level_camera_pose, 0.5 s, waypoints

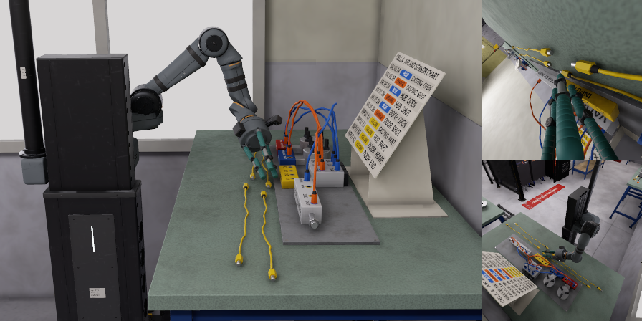R 79 543 1663, 25 44 -86, -12 90 43, 27. Base. Camera 1444, 0 29 96, 100 1 0
R520636666525544414488590543027 B500500500

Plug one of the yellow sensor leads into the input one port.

R516638664511544411495590544027
